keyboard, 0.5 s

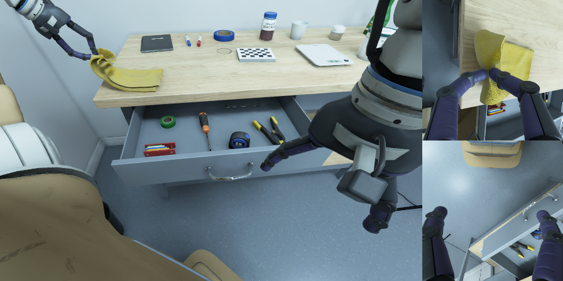R 149 238 121, 0 100 0, -79 0 62, 126, tips 0 -74 146, 0 74 147. L -384 236 607, 40 83 39, 84 -50 22, 0, tips 0 2 145, 0 -15 145. Camera 496, 0 74 68, 100 0 0

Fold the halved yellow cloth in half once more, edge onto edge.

L> d66 r68 w9 i1 e1 j5 x1
